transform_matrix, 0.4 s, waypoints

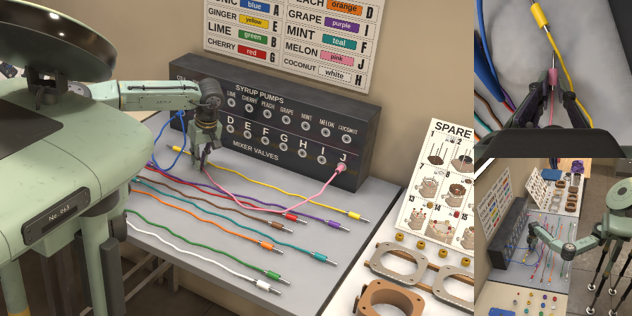R 760 112 22, 10 20 -97, 89 -46 0, 15. Base. Camera -423 -712 923, 73 43 -52, 53 -85 4
matrix: 0.452 0.886 0.103 0.760 0.863 -0.464 0.199 0.112 0.224 -0.001 -0.975 0.022; gripper: 0.015
base: 0.000 0.000 0.000

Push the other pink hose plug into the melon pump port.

matrix: 0.444 0.890 0.102 0.760 0.868 -0.456 0.199 0.112 0.224 0.001 -0.975 0.035; gripper: 0.000
base: 0.001 0.000 0.000
